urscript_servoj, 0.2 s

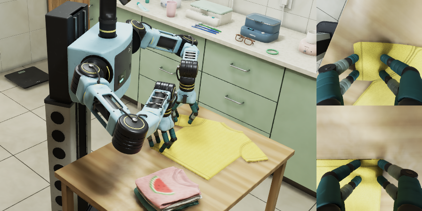R joints 76 45 -90 136 76 -91 -63, 304 -108 816, 0 -1 -100, -89 45 0, 31, tips 19 -23 131, 19 24 131, -19 24 131, -19 -24 131. L joints 64 44 -76 129 -107 98 87, 344 113 817, 0 0 -100, 100 10 0, 40, tips 19 29 131, 19 -28 131, -19 -28 131, -19 28 131. Torso joints 605. Base. Camera 604 -1472 1766, -20 85 -49, 96 26 7
servoj([1.3273, 0.7887, -1.5649, 2.3702, 1.3310, -1.5851, -1.0971]) # right
rq_move(184) # right
set_thumb([0.019, -0.023, 0.131]) # right
set_index([0.019, 0.024, 0.131]) # right
set_middle([-0.019, 0.024, 0.131]) # right
set_ring([-0.019, -0.024, 0.131]) # right
servoj([1.1255, 0.7700, -1.3317, 2.2443, -1.8728, 1.7036, 1.5124]) # left
rq_move(164) # left
set_thumb([0.019, 0.029, 0.131]) # left
set_index([0.019, -0.028, 0.131]) # left
set_middle([-0.019, -0.028, 0.131]) # left
set_ring([-0.019, 0.028, 0.131]) # left
set_torso([0.605])
set_base([0.000, 0.000, 0.0000])

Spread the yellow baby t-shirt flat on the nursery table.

servoj([1.3233, 0.7879, -1.5684, 2.3623, 1.3266, -1.5807, -1.1037]) # right
rq_move(180) # right
set_thumb([0.019, -0.024, 0.132]) # right
set_ring([-0.019, -0.023, 0.131]) # right
servoj([1.1212, 0.7692, -1.3361, 2.2370, -1.8799, 1.6978, 1.5068]) # left
rq_move(163) # left
set_thumb([0.019, 0.028, 0.131]) # left
set_index([0.019, -0.029, 0.131]) # left
set_middle([-0.019, -0.027, 0.131]) # left
